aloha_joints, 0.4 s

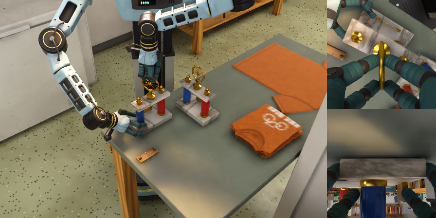R joints 52 40 -99 69 -47 62 -31, 351 -125 31, -41 67 -62, -85 -52 0, 91, tips 19 -51 131, 19 55 130, -19 35 132, -19 -37 132. L joints 100 5 -108 107 -86 71 -109, 325 -59 237, 0 0 -100, -87 49 0, 2, tips 19 10 130, 19 -9 130, -19 -8 130, -19 10 130. Torso joints 850. Base. Camera 1320 -154 985, -73 11 -67, 15 99 0
[1.738, 0.081, -1.883, 1.868, -1.498, 1.239, -1.910, 0.02, 0.019, 0.010, 0.130, 0.019, -0.009, 0.130, -0.019, -0.008, 0.130, -0.019, 0.010, 0.130, 0.907, 0.695, -1.731, 1.197, -0.819, 1.075, -0.550, 0.81, 0.019, -0.051, 0.131, 0.019, 0.055, 0.130, -0.019, 0.035, 0.132, -0.019, -0.037, 0.132, 0.850, 0.000, 0.000, 0.000]

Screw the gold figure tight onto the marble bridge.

[1.717, 0.089, -1.865, 1.870, -1.514, 1.260, -2.571, 0.00, 0.019, 0.004, 0.127, 0.019, 0.001, 0.125, -0.019, 0.001, 0.125, -0.019, 0.000, 0.126, 0.908, 0.695, -1.732, 1.196, -0.820, 1.076, -0.549, 0.69, 0.019, -0.046, 0.132, 0.018, 0.043, 0.132, -0.019, 0.044, 0.132, -0.019, -0.043, 0.132, 0.850, 0.000, 0.000, 0.000]
